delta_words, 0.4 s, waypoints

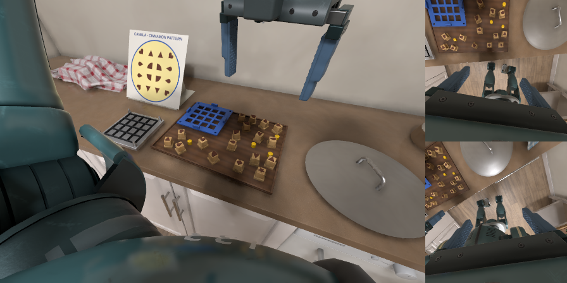R 288 -15 70, 0 100 0, 80 0 -60, 110. L 75 103 239, 7 100 7, 77 -1 -63, 110. Base. Head 37 44. Camera 1346, 0 70 72, 100 0 0

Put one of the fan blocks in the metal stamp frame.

R right 0 L right 3 down 135 away 77 tipaway 4 cw 3 tipright 4 B500500500
